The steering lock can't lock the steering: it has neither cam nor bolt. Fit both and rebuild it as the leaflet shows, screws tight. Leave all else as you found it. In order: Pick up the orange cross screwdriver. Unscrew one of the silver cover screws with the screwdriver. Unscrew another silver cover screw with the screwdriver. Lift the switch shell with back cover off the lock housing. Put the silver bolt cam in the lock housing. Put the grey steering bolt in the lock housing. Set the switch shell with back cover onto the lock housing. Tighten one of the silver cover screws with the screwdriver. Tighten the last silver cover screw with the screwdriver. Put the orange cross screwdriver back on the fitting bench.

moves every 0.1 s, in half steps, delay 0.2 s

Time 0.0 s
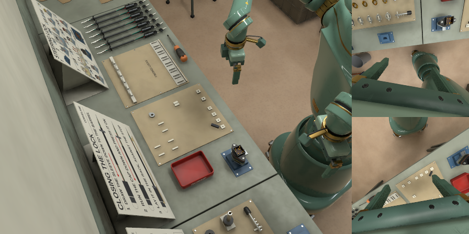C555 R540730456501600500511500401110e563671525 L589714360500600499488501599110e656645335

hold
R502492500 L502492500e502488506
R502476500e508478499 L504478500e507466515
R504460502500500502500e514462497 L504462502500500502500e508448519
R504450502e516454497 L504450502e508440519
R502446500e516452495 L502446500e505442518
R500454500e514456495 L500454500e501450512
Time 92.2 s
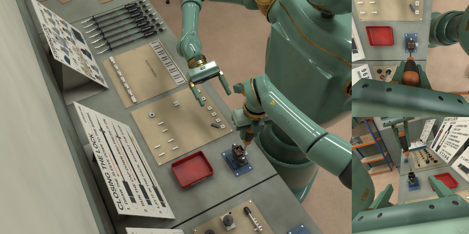C555 R524732425542534416411500455095e511705543 L544723383500600500599500513029e590668326

L502500502498616502500
L502500502500616502500
L504500500500616500500e494546500
L504500500500616500500
L502498500500614502500
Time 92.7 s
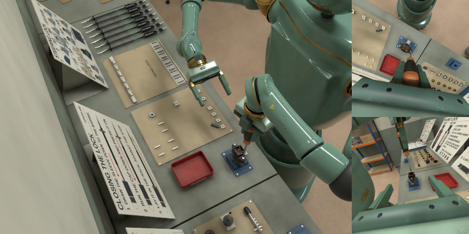C555 R524732425542534416411500455095e511705543 L545723383499600500558500419029e588679326

L502498500500614502500e491544507
L502500500500608500500e494530504
L502500500498568500500
hold
L502500502500504500500
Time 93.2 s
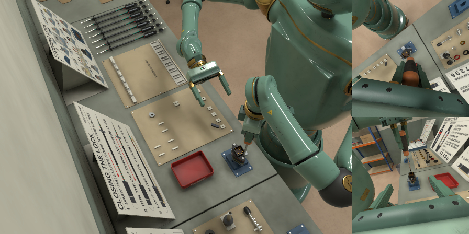C555 R524732425542534416411500455095e511704543 L545723383500600500457500410029e586690327

hold
hold
L502502500
L502508500
L502510500
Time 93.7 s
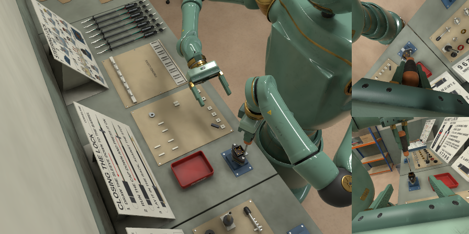C555 R524732425542534416411500455095e511704543 L545723383500600500447500415029e586690327

L500510500500490500500
L500508502502450498500
L500506502502406498500
L500506502502384498500
L500506502502380498500
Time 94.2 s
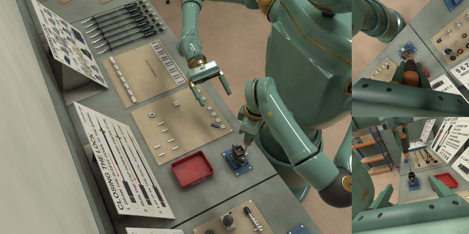C555 R524732425542534416411500455095e511704543 L545725383500600500461500408029e586690327

L498506502500380498500
L498506502500380498500
L498506500502378500500
L498506498502378500500e508470499
L498506498502380500500
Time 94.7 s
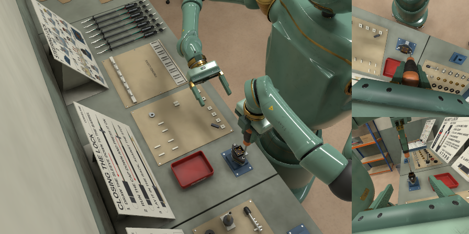C555 R524732425542534416411500455095e511704543 L545725383500600500564500423029e588677326

L498508498500380500500
L498508498500380500500
L498508498500380500500
L498508498500380500500
L500508496500378500500
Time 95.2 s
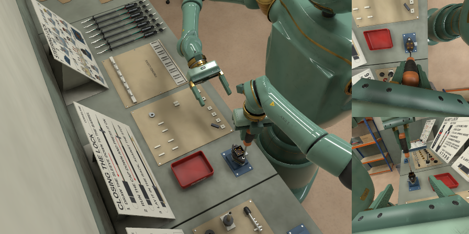C555 R524732425542534416411500455095e511704543 L545725383500600500597500524029e590666327

L500508496500378500500
L502508496500378500500
L502508496500380500500
L502508498500380500500
L502508498498378500500
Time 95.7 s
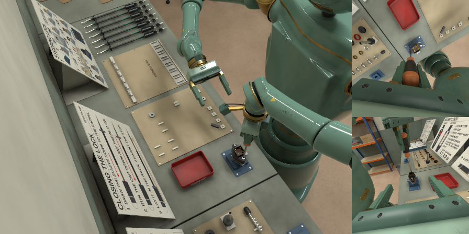C555 R524732425542534416411500455095e511704543 L545725382500600500521499598029e592655330

L502508498498380500500
L502508498500380500500
L502508498500378500500
L502508498500378498500
L502506498498384498500
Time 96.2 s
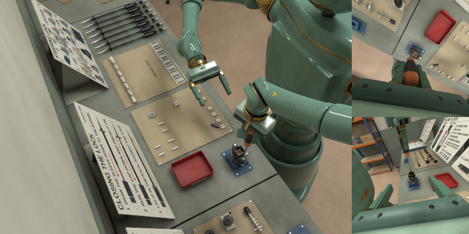C555 R524732425542534416411500455095e511704543 L545725382500600501422499562029e594643336

L502500498498406500500
L502490498498432500500
L502478500498464500500
L502474500498488500500
L500482500
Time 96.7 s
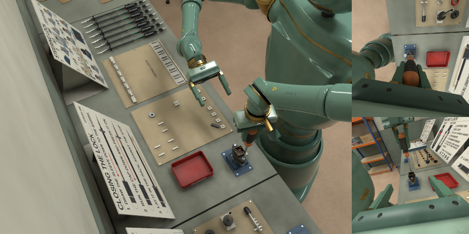C555 R524732425542534416411500455095e511704543 L545724382500600501403500475029e595632345

hold
L500498500
hold
L502494500
L505470494500508500500
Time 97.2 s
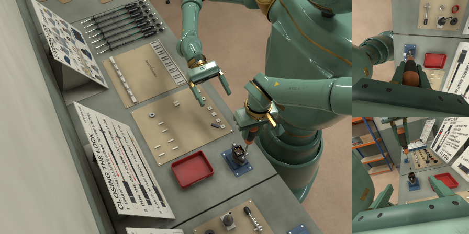C555 R524732425542534416411500455095e511704543 L545720382500600500405500470029e597630346

R502502498502502500500 L512448481500524500500
R505508490510510503500 L533458457500558498500e553536435
R506512479517520509500 L549482438500584498500e562574405
R508512473519526508500 L543496440500576500500e554574419
R508510475518526505500 L531500457500554500500e538550453
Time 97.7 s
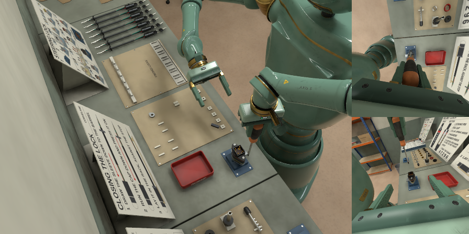C555 R524733425540537416409500458095e510703542 L549713378500600500400500491029e604632339

R508510481518526503500e475474466 L524500472498542498500e530532471
R508514481518526505500 L522500474498538498500
R506512477519526507500 L522500470500538500500
R508518469528536504500 L529498460500550500500
R514528455544556498500e454492351 L544498444500576500500
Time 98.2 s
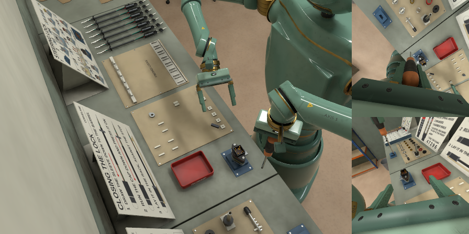C555 R526737418518554418402501479095e504697535 L557712366500600500410500543029e616646326

R521534442554574494500e452446281 L552500429500592500500
R525536438559580489500e482436257 L554500425500594498500
R531538441561582481500e520458276 L549500436500582498500
R538538447558582471500 L533500459498558498500
R544534448549578466500 L518498478498534500500
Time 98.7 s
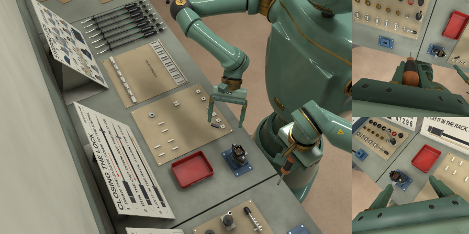C555 R531745405484583446405502532095e496692493 L569712351500600501458499591029e633660318

R544530452539568463500 L507498491500514500500
R537522461529554465500
R524514474516536477500
R513506487507520487500
R506502496
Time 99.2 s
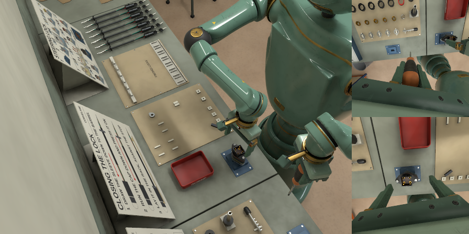C555 R542754392494600497446499584095e509695457 L574712344500600500487500599029e640666317

R502500498
hold
hold
R500522502498502500500
R500544502498504498500
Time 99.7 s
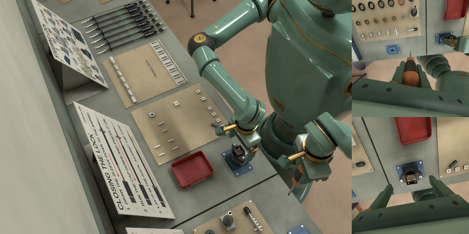C555 R544754390500600501454499589095e511697455 L574712344500600500487500599029e640666317

R500550504500504498500
R500548502500504500500
R502544500
R502536500
R500520502
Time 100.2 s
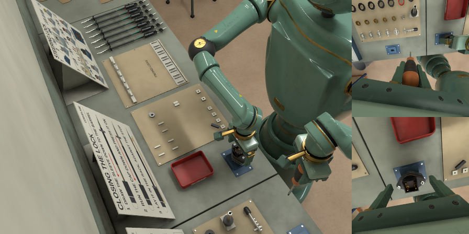C555 R543765390500600500457500590095e511704456 L573712344500600500487500599029e640666317

hold
hold
hold
hold
R500500500500500500460
R500500500500500500460
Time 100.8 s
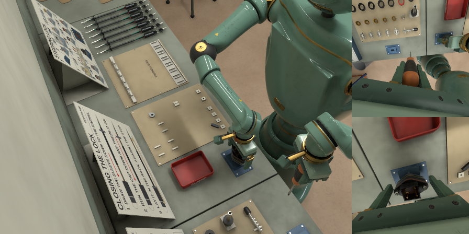C555 R544770390500600500457500590095e512707456 L574712344500600500487500599029e640666317

R502498500500500500460
R502498500498500500490
R500496500498500500490
R500484502500500500490
R500472502
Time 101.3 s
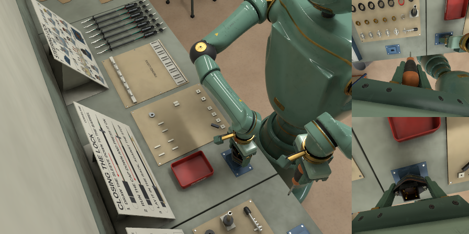C555 R544770390500600499457501590074e512707456 L573712344500600500487500599029e640666317

R502478500
R502490500
R500496500
hold
hold
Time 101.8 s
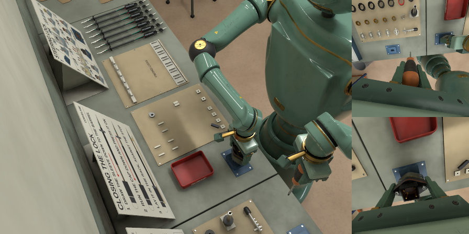C555 R544766390500600500457500590074e512704456 L574712344500600500487500599029e640666317

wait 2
R502480502
R498460502
R480450506
R459454513
R430474524500498500500
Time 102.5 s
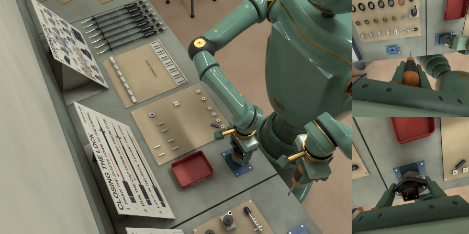C555 R543762390500600499457500590074e511702456 L574712344500600500487500599029e640666317

R406496530
R392506533
R392508533e476502552
R394508535500498502500
R394508535
